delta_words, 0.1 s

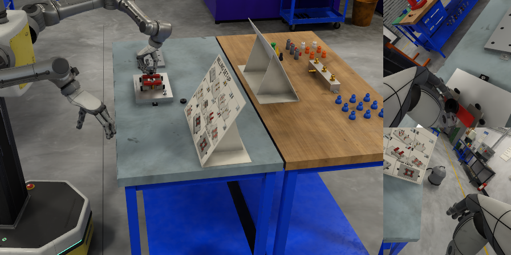R -317 824 1273, 0 100 1, 93 0 -36, 104, tips 9 -10 133, 25 112 135, 6 113 135, -11 113 131. L -193 945 1965, 18 98 -6, 95 -19 -24, 17, tips 16 -33 133, 25 -71 135, 5 -61 132, -11 -44 62. Base. Camera 1035, 0 54 84, 100 0 0

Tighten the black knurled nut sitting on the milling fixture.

R left 1 up 1 away 1 tipaway 0t500500500 L left 2 up 2 away 5 tipaway 1 cw 10 close 17t503466485i497520494m501504498r500499499
